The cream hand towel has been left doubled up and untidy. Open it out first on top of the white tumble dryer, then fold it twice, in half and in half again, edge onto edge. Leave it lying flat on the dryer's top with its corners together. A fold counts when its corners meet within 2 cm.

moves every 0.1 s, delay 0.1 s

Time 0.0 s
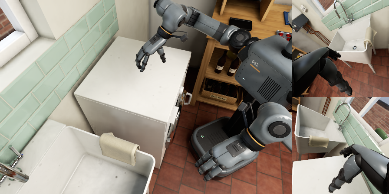C553 R506645405500600500409500459096t517487622i529606624m506607625r482607621e561636488 L554650295500600500591500542096t517513622i529394623m506393625r482393621e648648270

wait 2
Rr501490501
Rr504458495
Rr505437468
Rr503449449
Rr501478455
Rr500497477
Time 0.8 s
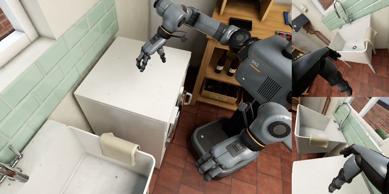C553 R506645405500600500409500459096t517487622i529606624m506607625r487543591e561636488 L554650295500600500591500542096t517513622i529394623m506393625r482393621e648648270

Rr500500492
Rr500500497
R500497500 L500497500
R500490500e500491500 L500490500e500491500
R500482500e500482500 L500482500e500482500
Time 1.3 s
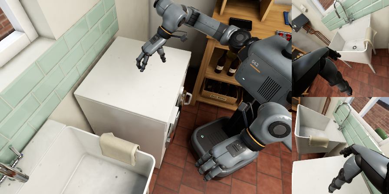C553 R506644405500600500409500459096t517487622i529606624m506607625r487540567e561636488 L554650295500600500591500542096t517513622i529394623m506393625r482393621e648648270

R501478500e500478500 L501478500e500478500
R501480500e500480500 L501480500e500480500
R500484500e501482501 L500484500e501483500
L499492500e501490500
hold
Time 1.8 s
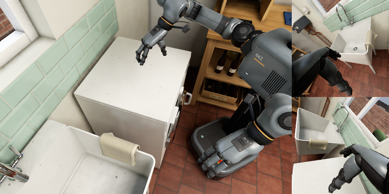C553 R506634405500600500409500459096t517487622i529606624m506607625r487540567e561625488 L554640295500600500591500542096t517513622i529394623m506393625r482393621e648638270

hold
R500499500
hold
hold
R500500499499500500500
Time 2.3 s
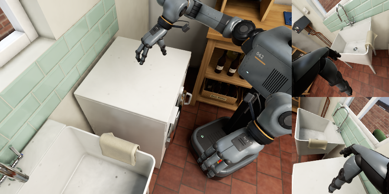C553 R506634405500600500409500459096t517487622i529606623m506607625r487540567e561624488 L554639295500600500591500542096t517513622i529394623m506393625r482393621e648637270

R500500496497501499500
R501501491494502498500
R501501486491502497500
R501502482488503496500
R501501478484504494500e498507498
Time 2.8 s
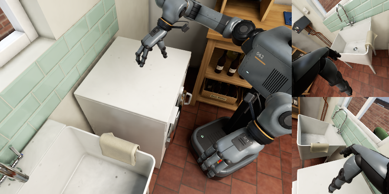C553 R506634400503599490408499462096t517487622i529606623m506607625r487540567e560626487 L554639295500600500591500542096t517513622i529394623m506393625r482393621e648637270

R501500474481506492500e499504499
R502498471478507490500e498506498
R502495468475508487500e497510497
R502493467472509485500e497512497
R501490467469511481500e498513498
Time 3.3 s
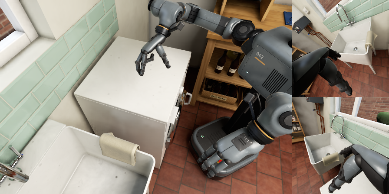C553 R507632381518582445403505475096t517487622i529606623m506607625r487540567e558631485 L554639295500600500591500542096t517513622i529394623m506393625r482393621e648637270

R499486468467512478500e498514497
R496483470465513474500e498514497
R492479474463514470500e498516496
R487478480462514466500e498519495
R482477487460515462500e500518497
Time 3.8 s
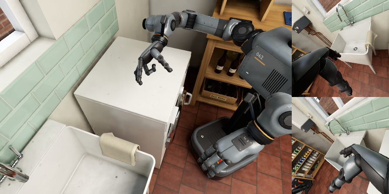C553 R505621365526524406408537484096t517487622i529606623m506607625r487540567e557637483 L554639295500600500591500542096t517513622i529394623m506393625r482393621e648638270

R475479495458515459500e500519496
R468483503457515456500e501521496
R462490510457514454500e501520495
R458498517456513452500e501519494
R455507524455513451500e502521494
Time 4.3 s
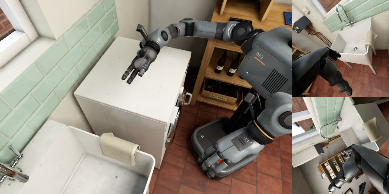C553 R486610366483442420451575456096t517487622i529606623m506607625r487540567e557648481 L554639295500600500591500542096t517513622i529394623m506393625r482393621e648637270

R455517528454512451500
R457525529452511452500
R460534528452510452500
R465541525452508453500e502517490
R471544519452507456500e501514490
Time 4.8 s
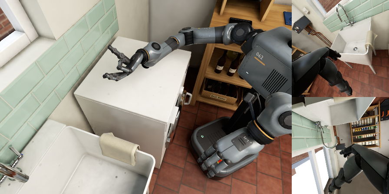C553 R460623384414450489494532406096t517487622i529606623m506607625r487540567e558659476 L554639295500600500591500542096t517513622i529394623m506393625r482393621e648638270

R477545514451507458500e500513488
R483546507452507459500e500513487
R488545501452506461500e500512486
R493543495454506464500e500511486
R496540491456507466500e500510486
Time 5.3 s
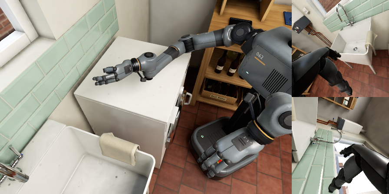C553 R449653389407537509471447421096t517487622i529606623m506607625r487540567e559668468 L554639295500600500591500542096t517513622i529394623m506393625r482393621e648637270

R499538489457508467500e499510485
R502535486460509469500e500509486
R503533485462510470500e500507486
R504530485464511472500e500506486
R506528484467511474500e500506487
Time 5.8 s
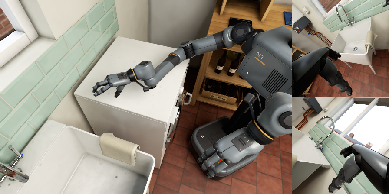C553 R450673382439576480429435473096t517487622i529606623m506607625r487540567e558672462 L554639295500600500591500542096t517513622i529394623m506393625r482393621e648637270

R507526485471511476500e500506488
R507523486474511477500e500505489
R507520487477510479500e500504490
R507519488480510482500e501504491
R507517490484509484500e501503492
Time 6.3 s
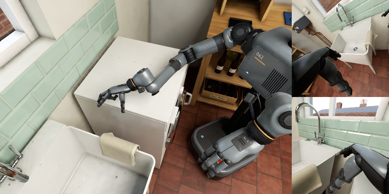C553 R455686373466578448406470517096t517487622i529606623m506607625r487540567e559675455 L554639295500600500591500542096t517513622i529394623m506393625r482393621e648637270

R507514491487508486500e500503493
R505511492489507489500e500502494
R504509494492505491500e500501495
R504506495494504493500e500501497
R502503498497502496500
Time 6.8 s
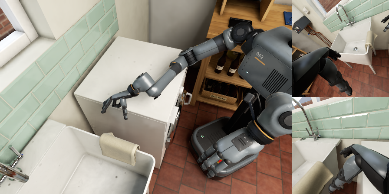C553 R458693368475571434406498534096t517487622i529606623m506607625r487540567e559677451 L554639295500600500591500542096t517513622i529394623m506393625r482393621e648637270

R501501499499501499500
hold
R500500500500500500500
hold
Rt500501500i500499500m500499500
R499504498t500506502i499494501m500493500
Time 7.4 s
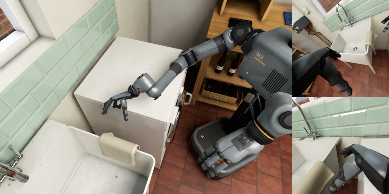C553 R458693367475571434406500535096t517487622i529606624m506607625r487540567e559677451 L554639295500600500591500542096t517513622i529394623m506393625r482393621e648638270

R498509495t500512502i499489501m500488500
R497513492t500514501i499486501m500488500
R496515491t500511500i499488500m500488500
R496516491t500509499i499489500m500488500
R496516490t500501500i500499500m500499500
